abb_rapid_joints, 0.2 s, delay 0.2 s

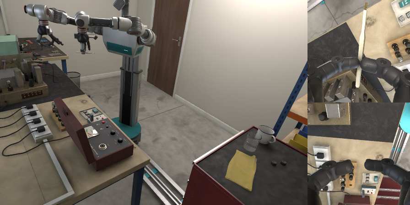R joints 106 39 -93 68 -81 102 46, 632 -281 1243, 0 0 -100, -96 28 0, 15, tips 0 -17 129, 23 99 132, 0 15 131, -23 103 129. L joints 114 10 -107 66 -57 90 83, 567 -1 1244, -10 -6 -99, 84 52 -12, 0, tips 0 11 129, 23 -82 143, 0 -6 130, -23 -85 142. Torso joints 801. Base. Camera 1648 989 1682, -81 -32 -48, -42 90 11
T_ROB_R: MoveAbsJ [106.5,38.7,-92.9,67.7,-80.9,101.7,45.7], vmax, fine, tool0;
T_ROB_R: g_MoveTo 15.1;
T_ROB_R: Set_thumb [0.0,-17.4,129.1];
T_ROB_R: Set_index [23.0,99.4,132.1];
T_ROB_R: Set_middle [0.0,15.4,130.5];
T_ROB_R: Set_ring [-23.0,102.6,129.1];
T_ROB_L: MoveAbsJ [113.8,10.0,-107.0,65.6,-56.7,89.7,83.5], vmax, fine, tool0;
T_ROB_L: g_MoveTo 0.0;
T_ROB_L: Set_thumb [0.0,11.0,128.7];
T_ROB_L: Set_index [23.0,-82.3,142.8];
T_ROB_L: Set_middle [0.0,-6.2,130.5];
T_ROB_L: Set_ring [-23.0,-85.1,142.1];
Set_torso [800.6];
Set_base [0.0,0.0,0.0];

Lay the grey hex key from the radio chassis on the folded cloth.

T_ROB_R: MoveAbsJ [106.4,41.0,-92.9,67.9,-81.4,101.8,43.6], vmax, fine, tool0;
T_ROB_R: g_MoveTo 15.4;
T_ROB_R: Set_thumb [0.0,-17.5,129.4];
T_ROB_R: Set_index [23.0,103.5,128.0];
T_ROB_R: Set_middle [0.0,15.7,130.7];
T_ROB_R: Set_ring [-23.0,103.1,129.1];
T_ROB_L: g_MoveTo 0.2;
T_ROB_L: Set_thumb [0.0,8.6,127.1];
T_ROB_L: Set_index [23.0,-82.7,142.7];
T_ROB_L: Set_middle [0.0,-0.7,127.6];
T_ROB_L: Set_ring [-23.0,-85.5,141.9];
